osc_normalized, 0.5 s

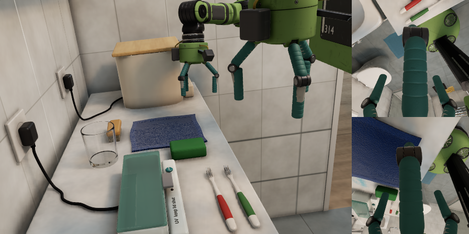R 396 -266 929, 7 18 -98, -65 -73 -18, 102. L 340 210 1063, 0 0 -100, 0 -100 0, 102. Camera 515 627 1233, -6 -92 -38, -99 10 -9

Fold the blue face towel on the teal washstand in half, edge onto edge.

[-0.018, -0.033, -0.009, -0.044, 0.006, -0.032, -1.00, 0.000, -0.001, 0.000, 0.000, 0.000, 0.000, -1.00]
